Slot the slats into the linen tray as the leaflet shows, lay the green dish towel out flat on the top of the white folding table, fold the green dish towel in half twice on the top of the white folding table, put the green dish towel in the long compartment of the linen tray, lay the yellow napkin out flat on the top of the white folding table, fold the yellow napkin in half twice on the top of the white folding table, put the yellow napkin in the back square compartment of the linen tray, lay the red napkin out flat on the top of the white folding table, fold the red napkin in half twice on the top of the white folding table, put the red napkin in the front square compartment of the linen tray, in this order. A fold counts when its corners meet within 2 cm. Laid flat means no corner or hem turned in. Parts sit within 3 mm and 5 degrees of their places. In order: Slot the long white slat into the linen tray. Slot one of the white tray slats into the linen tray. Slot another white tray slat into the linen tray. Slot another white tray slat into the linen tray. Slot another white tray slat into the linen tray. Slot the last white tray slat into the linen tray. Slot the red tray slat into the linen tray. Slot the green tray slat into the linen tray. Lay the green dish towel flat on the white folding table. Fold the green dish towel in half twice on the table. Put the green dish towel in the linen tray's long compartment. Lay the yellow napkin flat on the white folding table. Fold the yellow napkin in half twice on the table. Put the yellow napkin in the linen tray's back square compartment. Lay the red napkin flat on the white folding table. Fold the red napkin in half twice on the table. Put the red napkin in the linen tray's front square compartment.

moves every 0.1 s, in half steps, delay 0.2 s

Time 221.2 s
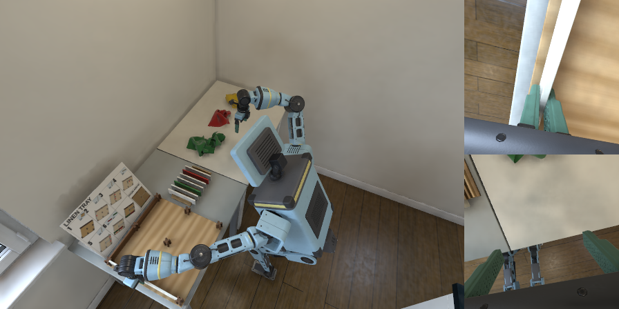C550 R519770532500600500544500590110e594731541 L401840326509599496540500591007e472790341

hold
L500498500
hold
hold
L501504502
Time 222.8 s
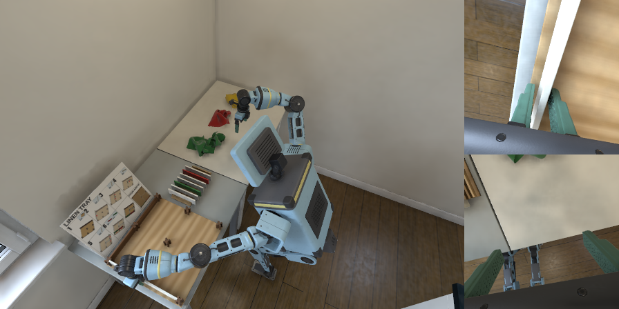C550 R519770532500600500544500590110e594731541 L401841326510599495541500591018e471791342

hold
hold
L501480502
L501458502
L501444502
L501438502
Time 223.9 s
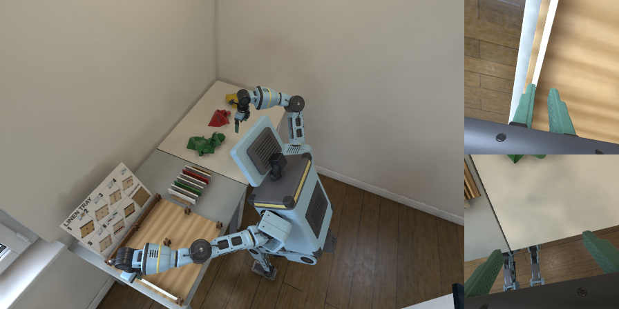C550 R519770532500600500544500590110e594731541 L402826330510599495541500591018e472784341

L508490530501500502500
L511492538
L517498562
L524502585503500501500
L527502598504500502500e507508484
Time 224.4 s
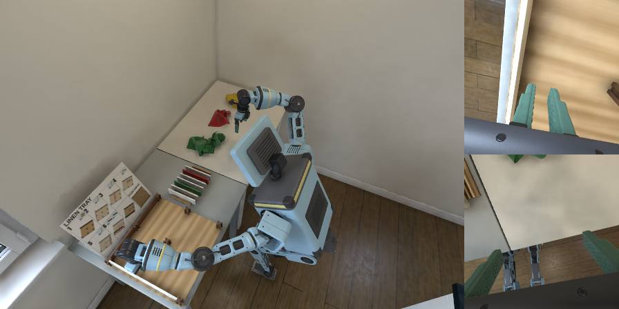C550 R519770532500600500544500590110e594731541 L405824341509600495541501591018e475786335

L527500598
L525502599501500502500
L524502600501500502500
L525500599503500501500
L525498599504500502500
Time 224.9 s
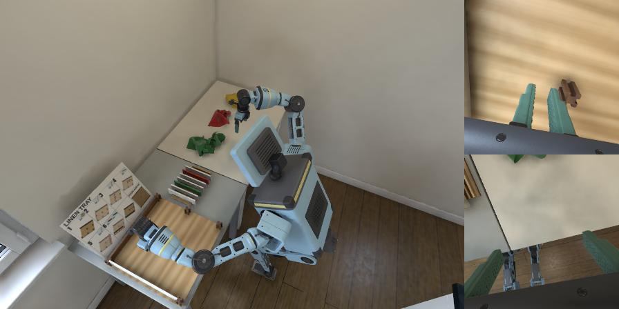C550 R519770532500600500544500590110e594731541 L412824368506600496541501591018e474788335

L525500599e486494531
L526500600501500502500
L527498602
L530500603501500502500
L531502600502500503500
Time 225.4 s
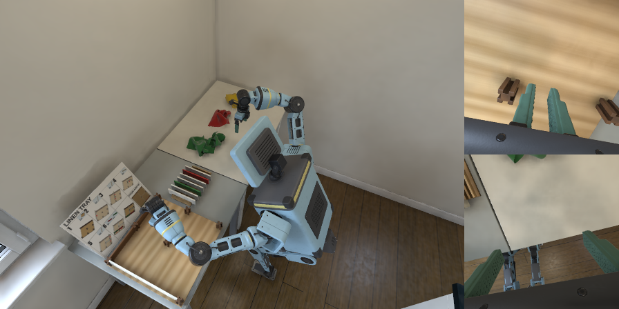C550 R519770532500600500544500590110e594731541 L419824396504600498541500591018e470787345

L530502598
L528502599
L527500602502500503500
L527500602
L528500595
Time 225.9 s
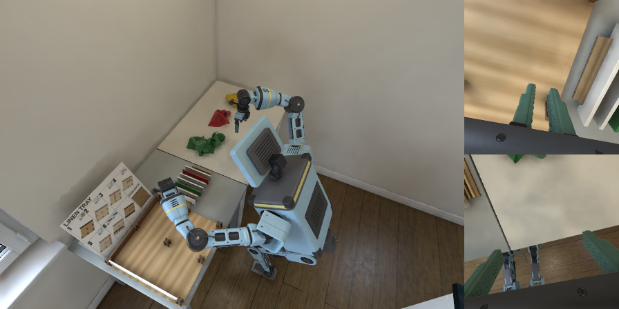C550 R519770532500600500544500590110e593731541 L426824424502600499541501591018e466787362

L523504584503500501500
L516514567
L509534539501500502500
L505548516
L500552504
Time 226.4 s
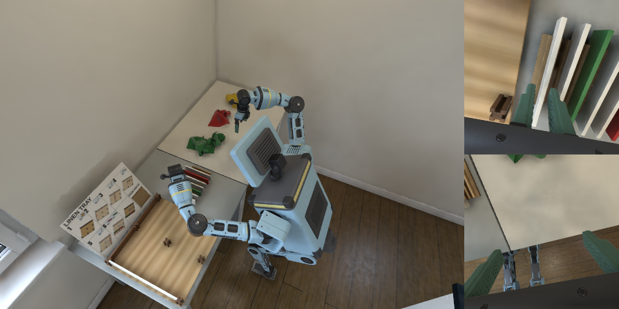C550 R519770532500600500544500590110e594731541 L432828445500600500540500591018e465788377

L498546501
L500540500
L500532500
L500518500
hold
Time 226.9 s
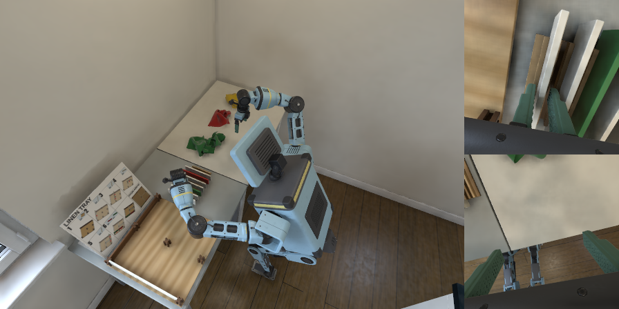C550 R519770532500600500544500590110e594731541 L432840445500600500540500591018e465794377

hold
L500500500500500500481
hold
hold
hold
hold
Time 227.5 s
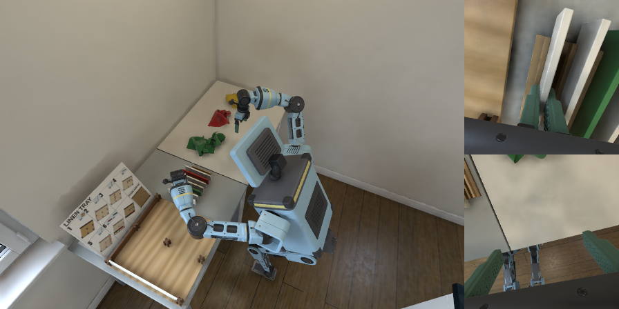C550 R519770532500600500544500590110e594731541 L432840445500600500541500591007e465795376

hold
L501482502e502484499
L501464502
L500448500
L501444497
L497430490
L488428479
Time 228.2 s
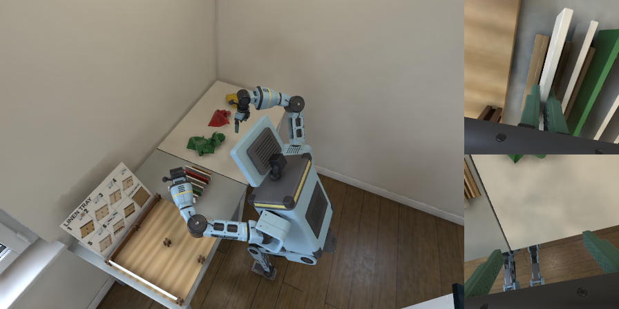C550 R519770532500600500544500590110e594731541 L432832445500600500541500591007e465789377

L472450452501500502500
L458480425
L451494413
L448496415501500502500
L451498415
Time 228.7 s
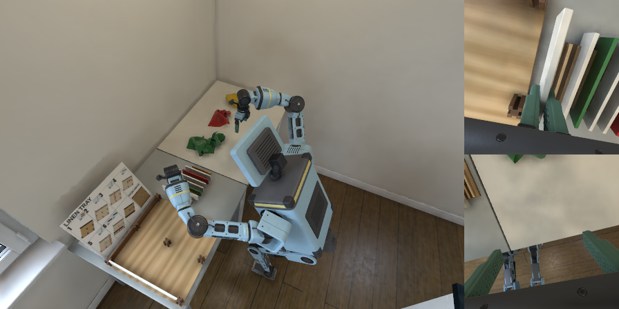C550 R519770532500600500544500590110e594731541 L425819432499600501541500591007e466784368

L452500414499500503500
L452500414
L452500417501500502500
L451500415
L452498417499500503500
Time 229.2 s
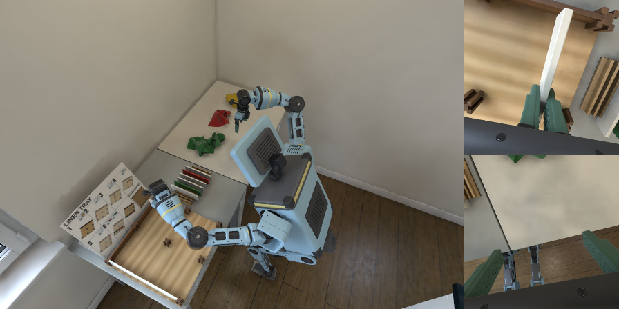C550 R519770532500600500544500590110e594731541 L411819409498600501541500591007e467784356

L457498426
L463500436499500503500
L472504452
L482506464501500502500
L490512478
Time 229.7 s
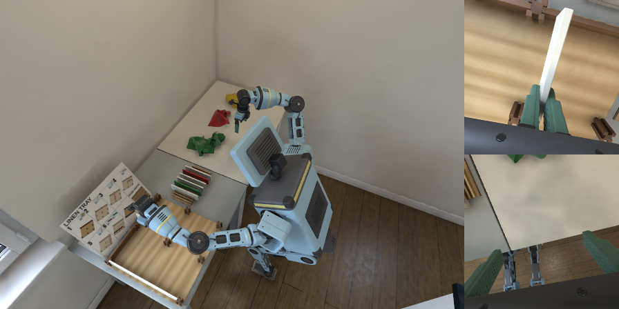C550 R519770532500600500544500590110e594731541 L400819388497600502541500591007e468784353

L497516490
L498520497
L498522501
L500514500
hold
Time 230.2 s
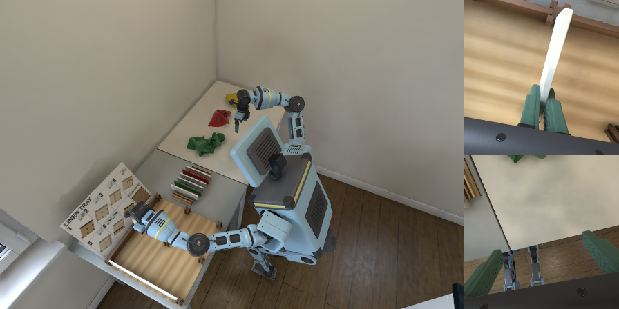C550 R519770532500600500544500590110e594731541 L398823384496600502541500591007e468786351

hold
hold
L499502503
L499506503
L500508500
L500508500
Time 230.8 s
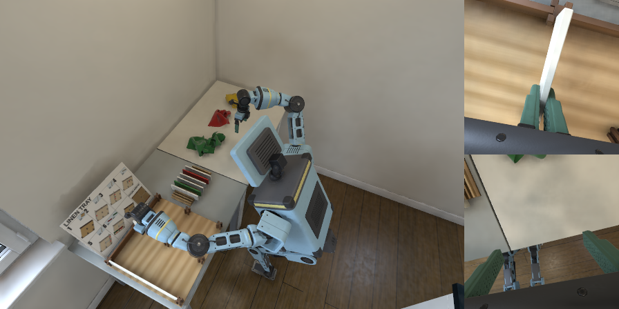C550 R519770532500600500544500590110e594731541 L398825384496600502541500591007e468787351

L500506500
L500504500
L500504500
L500506500
hold
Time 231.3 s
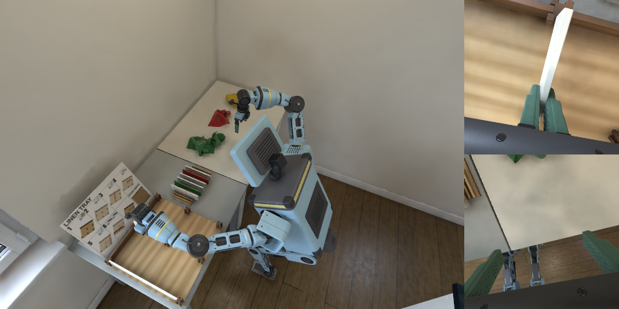C550 R519770532500600500544500590110e594731541 L398827384496600502541500591007e468787351

L502500499
L502500499
L502500499
L502502499
L503504501499502498500
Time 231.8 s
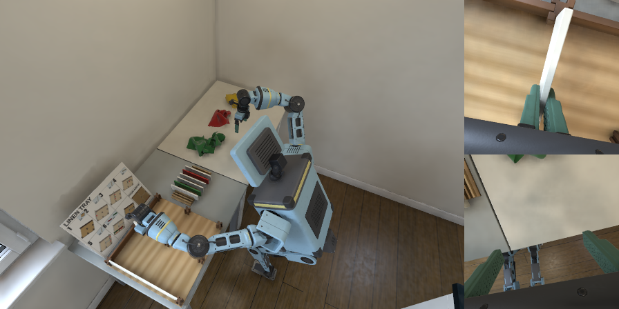C550 R519770532500600500544500590110e594731541 L398827384496600502541500591007e469788350

L503506501
L502508499499500498500
L501508497
L501506497498500497500
L502506499
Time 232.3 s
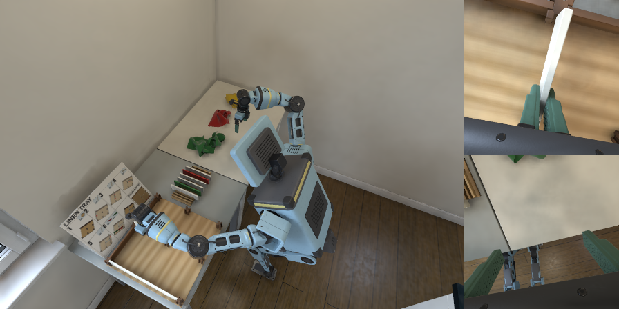C550 R519770532500600500544500590110e594731541 L398829384497600502541500591007e468788351

L502506499
L502504499499500498500
hold
hold
L500508500499500498500
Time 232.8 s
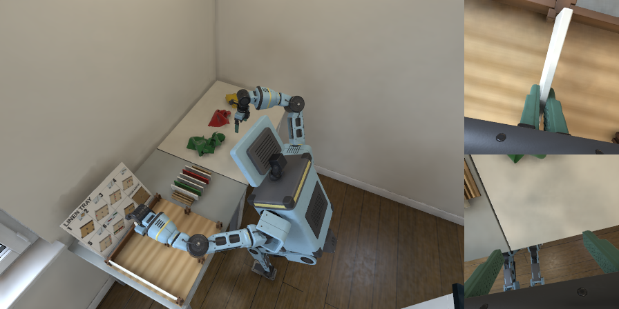C550 R519770532500600500544500590110e594731541 L398830384499600500541500591007e468788352

L500516500500500496500
L500520500
L500520500
L499520498
L499520498
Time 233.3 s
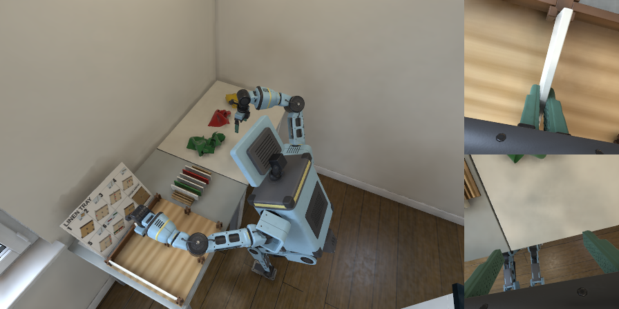C550 R519770532500600500544500590110e594731541 L398833384501600500541500591007e468790353

L500518500
L500518500
L498514501
L498508501
L501506502
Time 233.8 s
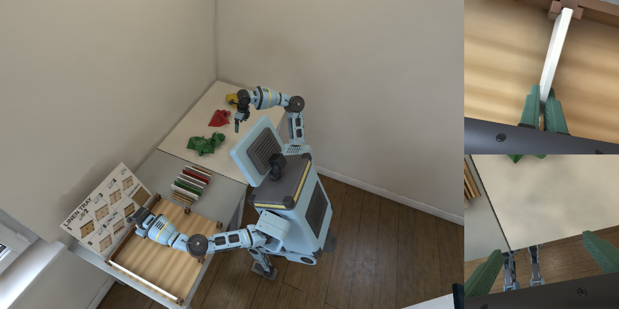C550 R519770532500600500544500590110e594731541 L398839384501600500541500591007e468792353

L501506502
L500508500
L500510500
hold
hold
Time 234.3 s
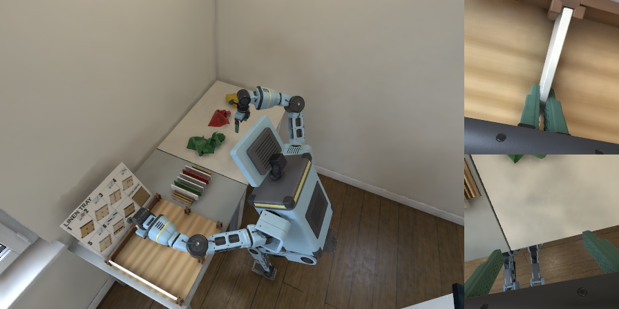C550 R519770532500600500544500590110e594731541 L398839384500600500541500591007e468793353

L500510500500500500514
L500510500500500500512
hold
hold
hold
hold
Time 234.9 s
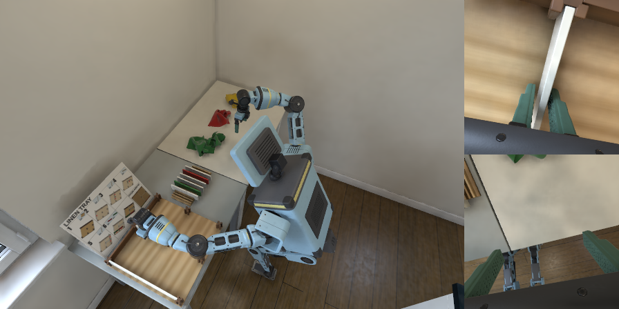C550 R519770532500600500544500590110e594731541 L398841384500600500541500591019e468793353

hold
L500484500
L500464500
L501444502
L504436507
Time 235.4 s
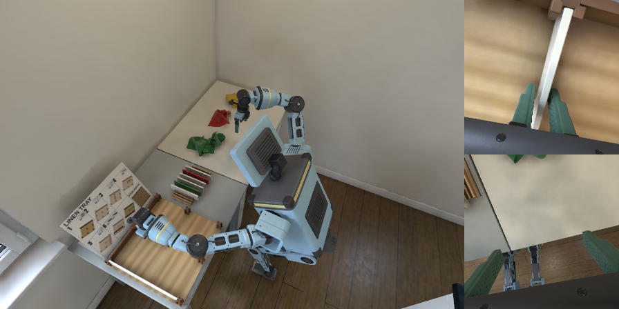C550 R519770532500600500544500590110e594731541 L398837384500600500541500591019e468792353

L516440528
L529454553
L539474570e497486511
L542490580
L544498583
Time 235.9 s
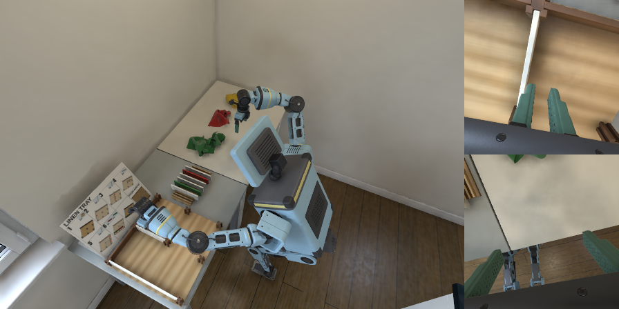C550 R519770532500600500544500590110e594731541 L403823395500600500541500591019e468786355

L547502584
L547500584
L548500586
L547500584
L546500582
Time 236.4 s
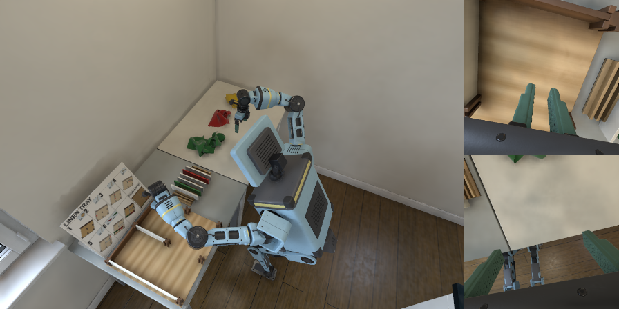C550 R519770532500600500544500590110e594730541 L416823418500600500541500591019e466786362

L546502582500500500500
L546502582e499492549
L544500583
L541500578
L536508565
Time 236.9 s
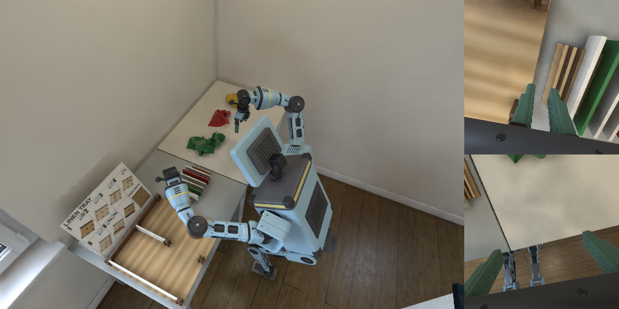C550 R519770532500600500544500590110e593731541 L428823441500600500541500591019e466785376

L528520548
L518536527
L508546509
L500546500
L499544498
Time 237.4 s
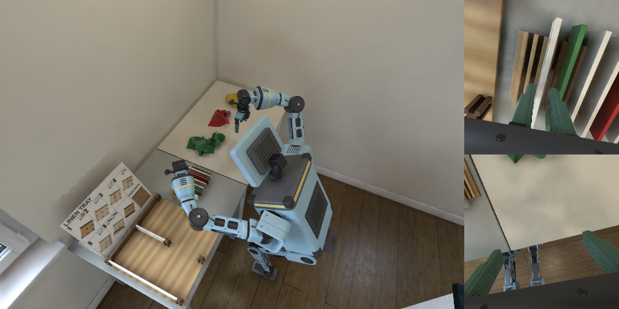C550 R519770532500600500544500590110e594731541 L435830453500600500541500591019e466789383

L500538500
L503532501
L501518502
hold
L500500500
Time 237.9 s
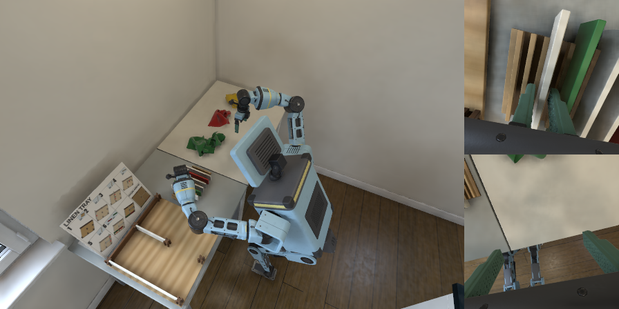C550 R519770532500600500544500590110e594731541 L435840453500600500541500591019e466793382

L500500500500500500481
hold
hold
hold
hold
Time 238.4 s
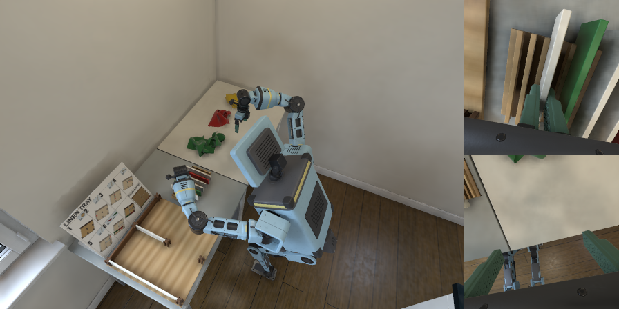C550 R519770532500600500544500590110e594731541 L435840453500600500541500591007e466793382

hold
L500482500
L500462500
L500446500
L502438496
L503432482
L505432465
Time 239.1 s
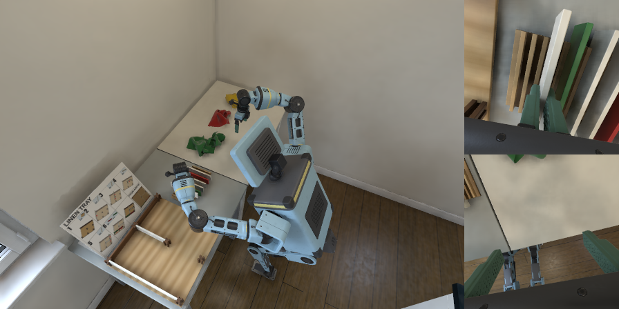C550 R519770532500600500544500590110e594731541 L435829452500600500541500591007e466788383

L507456436e499464436
L509484409501500502500
L508498395
L508502395
L510502399
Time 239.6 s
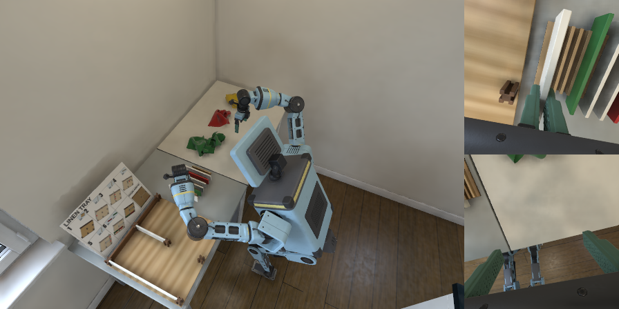C550 R519770532500600500544500590110e594731541 L437819433498600501541500591007e466783363

L510502399500500500500
L509502397e531502406
L508500398501500502500
L509500400
L510502399
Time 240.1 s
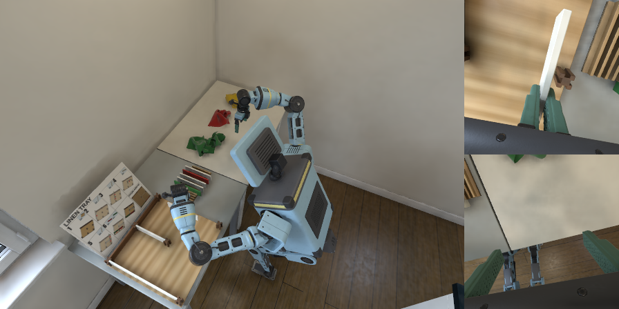C550 R519770532500600500544500590110e594730541 L440819405497600502541500591007e474784337

L509498397
L509498397498500501500
L510498402499500503500
L509498409
L508500426
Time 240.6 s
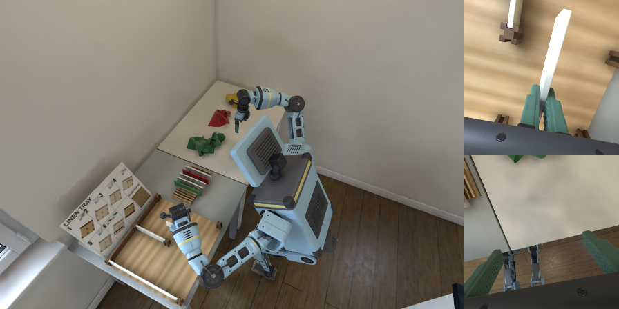C550 R519770532500600500544500590110e594731541 L443819377496600502541500591007e488788316

L505504446
L505508465
L502514480
L502518492
L501520497
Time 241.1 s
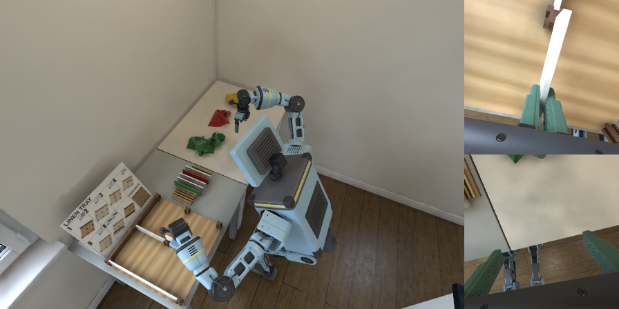C550 R519770532500600500544500590110e594731541 L445821363496600502541500591007e497789308

L499512498
L500504500
L500500500
hold
hold
L500502500501500502500
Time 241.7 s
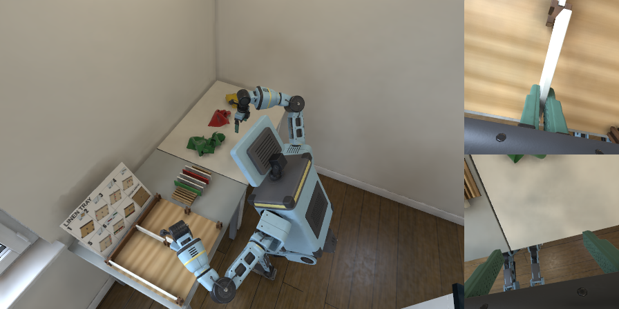C550 R519770532500600500544500590110e594731541 L445824363496600502541500591007e498790307

L503504501
L503506501
L502506499500498500500
L500506500
L500506500
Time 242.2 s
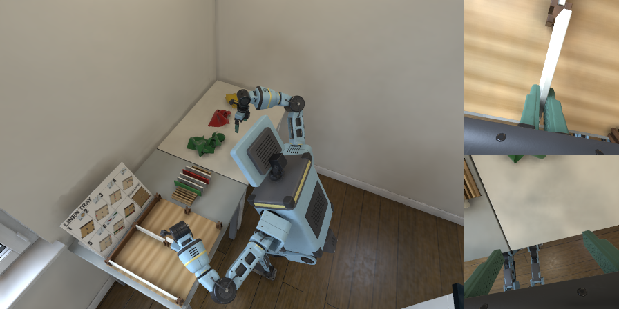C550 R519770532500600500544500590110e594731541 L445825363495600502541500591007e498790307

L500506500
L500506500
L502504499
hold
L502500499
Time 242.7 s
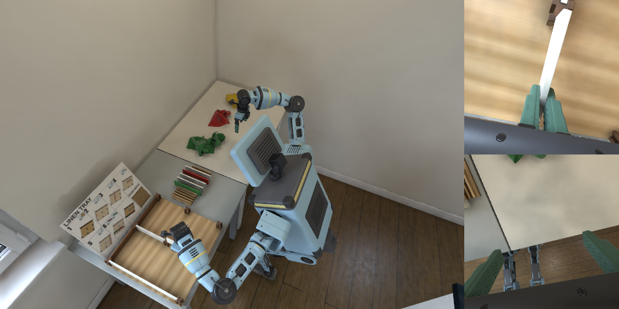C550 R519770532500600500544500590110e594731541 L445827363495600502541500591007e499790306

L503500501
L503502501
L503504501501500497500
L502506499500500496500
L502506499
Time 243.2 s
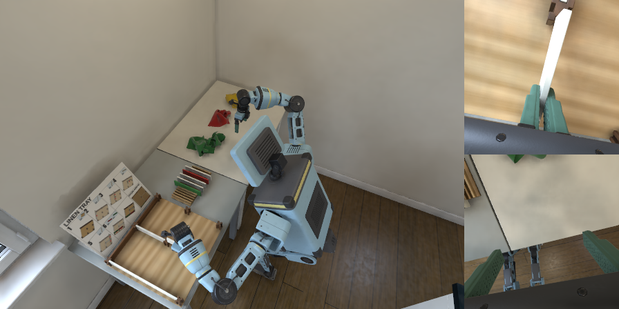C550 R519770532500600500544500590110e594731541 L446827363495600502541500591007e499791306

L502506499499500498500
L502508499499500498500
L502508499498500497500
L502506499
hold
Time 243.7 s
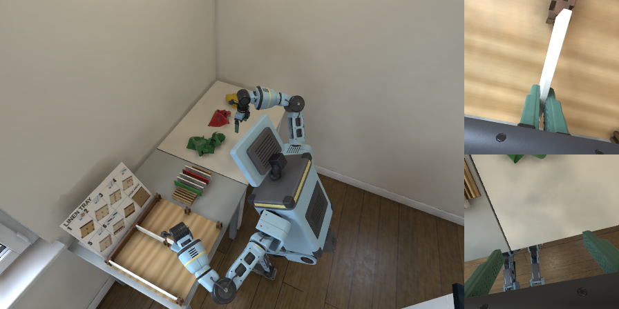C550 R519770532500600500544500590110e594731541 L446829363498600501541500591007e498791307

hold
L503502498
hold
L502504499
L502510499499500498500
L500516500498500497500
L500518500
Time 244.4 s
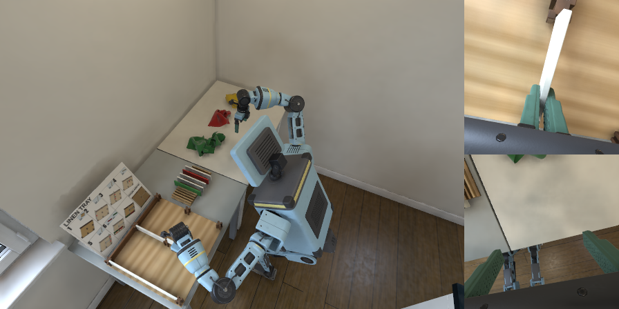C550 R519770532500600500544500590110e594731541 L446829363498600501541500591007e498791307

L499518498
L500518500
L500520500
L500520500
L500520500
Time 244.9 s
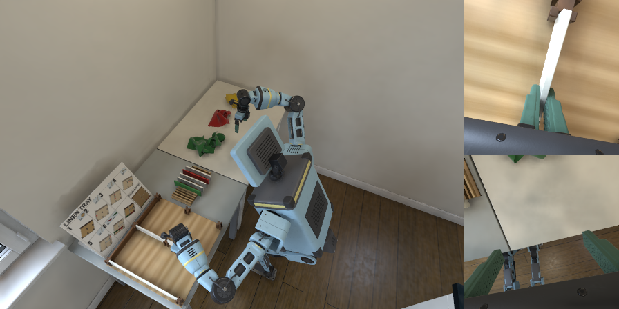C550 R519770532500600500544500590110e594731541 L445834363499600500541500591007e498792307

L500514500
L502508499
L500506500
L500508500
L500506500
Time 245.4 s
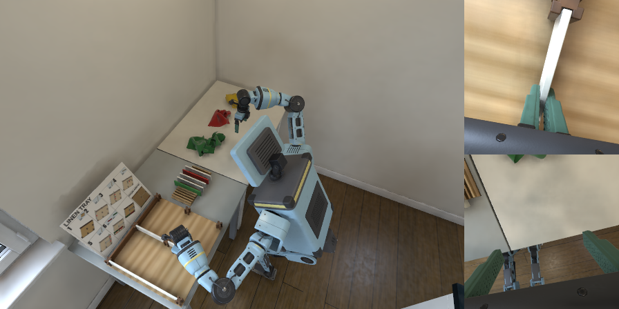C550 R519770532500600500544500590110e594731541 L445838363500600500541500591007e498792307

L502508499
L502510499
hold
hold
L500510500500500500514
L500510500500500500512
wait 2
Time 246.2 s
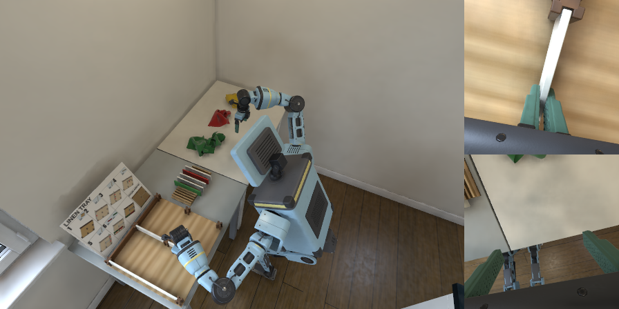C550 R519770532500600500544500590110e594731541 L445840363500600500541500591018e498793307

hold
hold
L499482498
L499462498
L500442500
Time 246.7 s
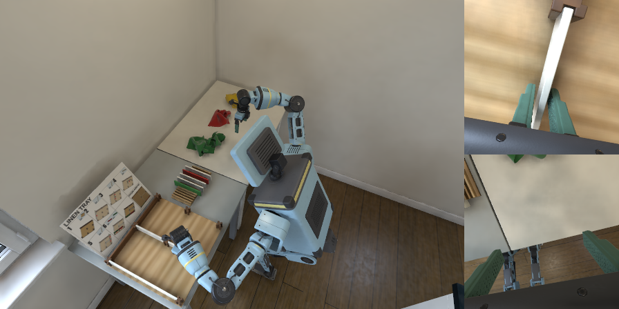C550 R519770532500600500544500590110e594731541 L445839363500600500541500591019e498792307

L501432506
L499444538
Re500502500 L498464573e453484542
L498484592
L500496595
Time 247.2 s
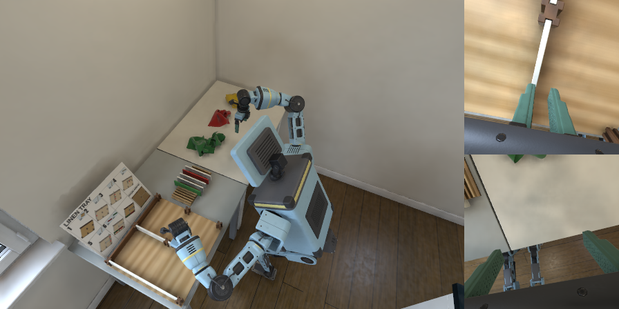C550 R519770532500600500544500590110e594731541 L445824371500600500541500591019e492790312

L499504598
L496504600
L496504600e454488571
L497504599
L497500599
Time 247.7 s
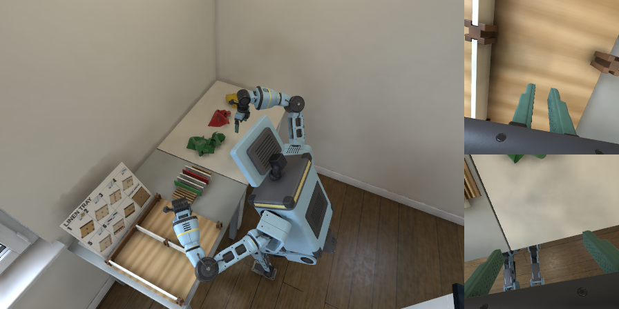C550 R519770532500600500544500590110e594731541 L444824398500600500541500591019e477787330

L496498600
L496498600
L499498598
L497498599
L496500600e487488593
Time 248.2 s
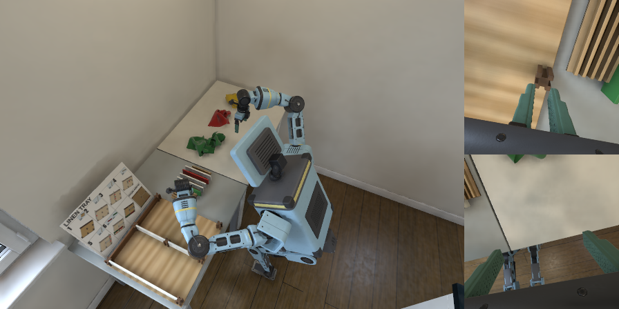C550 R519770532500600500544500590110e594731541 L443824425500600500541500591019e468785354

L496500600
L497498599
L497500599
L498502596
L499508582
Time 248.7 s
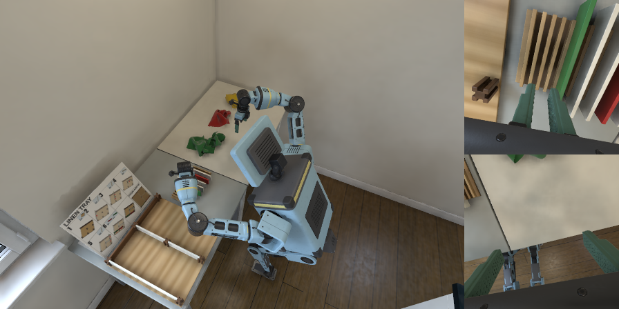C550 R519770532500600500544500590110e594731541 L442824453500600500541500591019e466783381

L498516564
L498532536
L500544512
L500548500
L500546500
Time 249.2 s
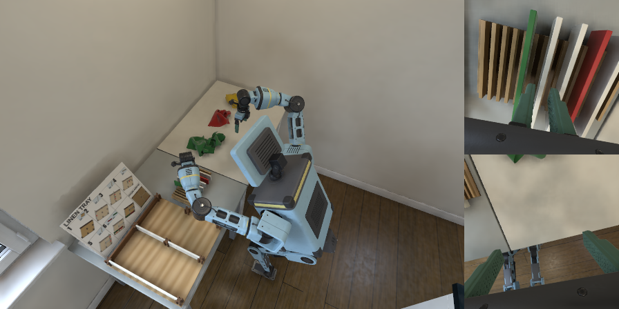C550 R519770532500600500544500590110e594731541 L442830468500600500541500591019e469786396

L500540500
L500532500
L500518500
L500506500
hold
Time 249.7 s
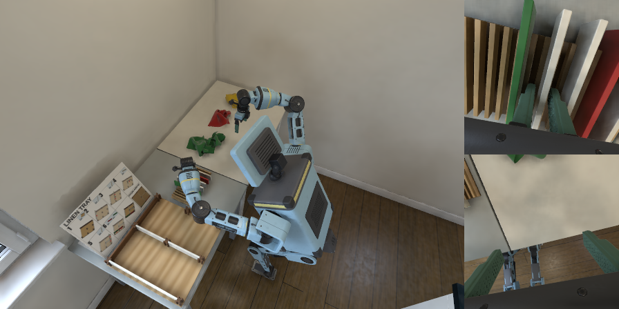C550 R519770532500600500544500590110e594731541 L442840468500600500541500591019e468791395

L500500500500500500481
hold
hold
hold
hold
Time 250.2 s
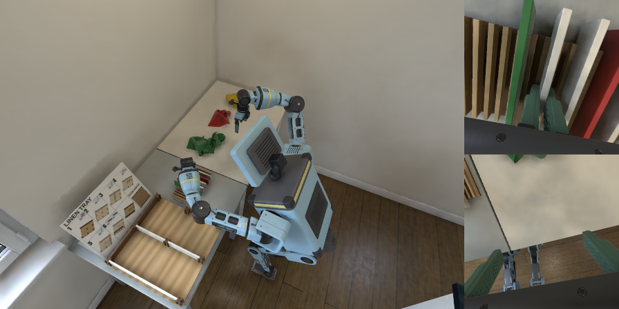C550 R519770532500600500544500590110e594731541 L442840468500600500541500591007e468791395

hold
L500482500
L501462502
L501448502
L499442498
L498434492499504498500
L497434483500508500500
